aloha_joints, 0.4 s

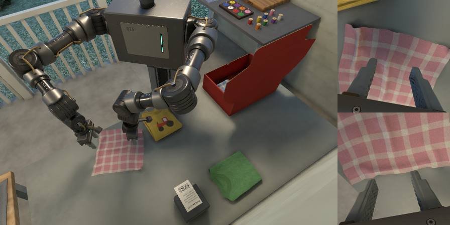R joints 92 26 -114 95 -64 3 50, 527 -197 892, -3 7 -100, 95 32 -1, 50. L joints 92 0 -113 96 -63 -2 115, 459 -4 891, 2 -6 -100, 95 32 0, 50. Torso joints 781. Base. Camera 866 322 1777, -55 -18 -82, -25 97 -5
[1.608, -0.006, -1.974, 1.681, -1.104, -0.033, 2.004, 0.45, 1.612, 0.456, -1.988, 1.653, -1.118, 0.056, 0.870, 0.45, 0.781, 0.000, 0.000, 0.000]

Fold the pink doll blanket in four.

[1.610, 0.007, -1.978, 1.640, -1.098, -0.010, 1.954, 0.45, 1.609, 0.428, -1.987, 1.594, -1.119, 0.075, 0.846, 0.45, 0.781, 0.000, 0.000, 0.000]
